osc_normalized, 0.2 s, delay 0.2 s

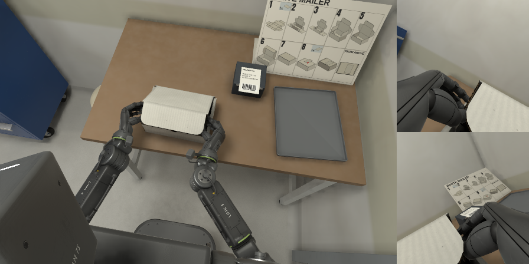R 502 -88 920, 82 51 -28, 57 -80 21, 8, tips 16 28 105, 17 51 107, 3 45 105, -10 41 101, -22 44 91. L 517 125 917, 74 -61 -28, -67 -71 -22, 10, tips 12 -28 105, 18 -54 107, 2 -48 106, -10 -45 102, -23 -45 92. Base. Camera 126 -112 1652, 41 6 -91, 16 -99 1

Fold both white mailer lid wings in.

[0.002, 0.000, -0.001, 0.000, 0.000, 0.000, 0.07, -0.002, -0.030, 0.006, 0.004, 0.062, -0.014, 0.000, 0.039, -0.001, 0.000, 0.060, 0.002, -0.007, 0.039, 0.007, 0.000, 0.000, 0.000, 0.000, 0.000, 0.000, 0.08, 0.000, 0.032, 0.000, 0.000, -0.048, -0.002, 0.006, -0.041, -0.002, 0.000, -0.060, 0.006, 0.000, -0.057, 0.000, 0.000, 0.000, 0.000]
